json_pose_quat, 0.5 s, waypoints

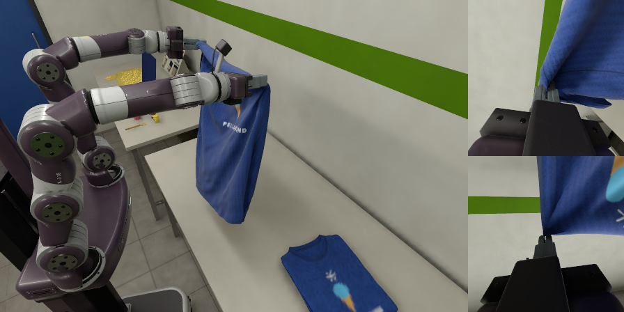R 614 9 736, 86 47 -19, -50 85 -17, 2. L 487 357 742, 96 20 -18, -18 -4 -98, 7. Base. Camera 444 -654 1034, 10 77 -63, 98 -17 -5
{"right": {"position": [0.614, 0.009, 0.736], "rotation": [0.629, -0.255, 0.728, 0.102], "gripper": 0.002}, "left": {"position": [0.487, 0.357, 0.742], "rotation": [0.497, -0.597, 0.485, -0.402], "gripper": 0.007}, "base": [0.000, 0.000, 0.000]}

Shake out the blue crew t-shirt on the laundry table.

{"right": {"position": [0.565, -0.008, 0.701], "rotation": [0.634, -0.253, 0.724, 0.101], "gripper": 0.001}, "left": {"position": [0.439, 0.340, 0.702], "rotation": [0.500, -0.596, 0.481, -0.405], "gripper": 0.000}}
